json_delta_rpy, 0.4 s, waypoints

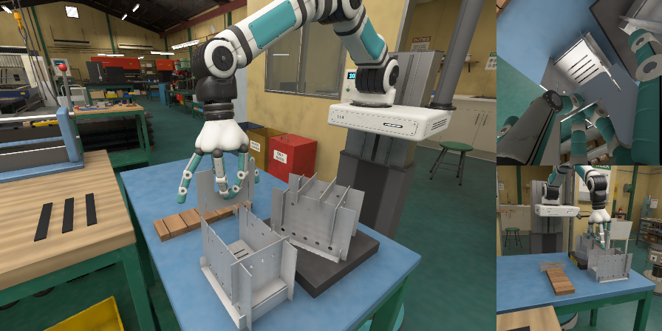R 748 57 194, 2 16 -99, 12 98 16, 0, tips 0 -6 145, 89 -29 145, 6 6 148, -6 6 147, -90 -29 145. Base. Camera 979 422 427, -57 -73 -38, -79 62 0

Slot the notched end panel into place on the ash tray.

{"arm": {"position": {"x": 1.0, "y": 3.5, "z": -67.0}, "rotation": {"roll": 0.6, "pitch": -0.1, "yaw": 3.6}, "thumb": {"thumb_x": 0.0, "thumb_y": 10.1, "thumb_z": -6.1}, "index": {"index_x": 0.0, "index_y": -0.1, "index_z": -0.1}, "middle": {"middle_x": -9.8, "middle_y": -11.9, "middle_z": -9.1}, "ring": {"ring_x": 9.8, "ring_y": -11.0, "ring_z": -8.9}, "little": {"little_x": 0.2, "little_y": 0.0, "little_z": 0.1}}}
